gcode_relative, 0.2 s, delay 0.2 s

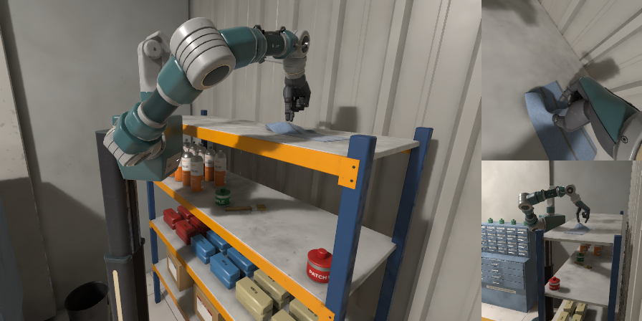R 512 38 1453, -3 -8 -100, 35 93 -9, 19, tips 15 23 124, 15 70 126, 6 44 75, -10 40 66, -22 39 60. Camera 427 -751 1490, -9 97 -24, 99 10 3

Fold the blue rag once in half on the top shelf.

G91 G1 X0.2 Y-5.6 Z0.2 A1.7 B-0.3 C6.6 S28.5
M100 (thumb) 0.9 -3.7 -0.1
M100 (index) 0.1 2.1 0.0
